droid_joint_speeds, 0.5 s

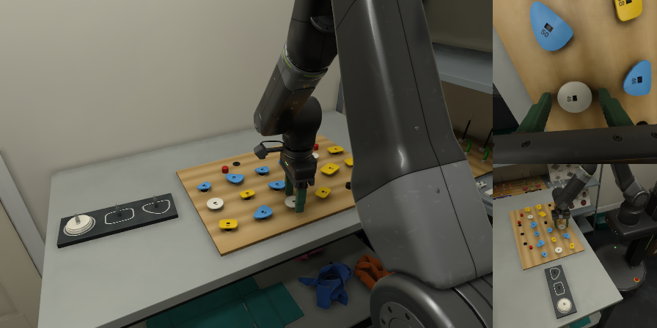R joints 3 44 97 0 39 -84, 509 -86 35, 0 0 -100, 99 -16 0, 63. Torso joints 447. Base. Camera -32 250 519, 80 -31 -52, -37 -93 -2

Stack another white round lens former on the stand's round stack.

[0.00, 0.00, 0.01, -0.01, -0.02, 0.01, 0.66, 0.000, 0.000, 0.000, 0.000]
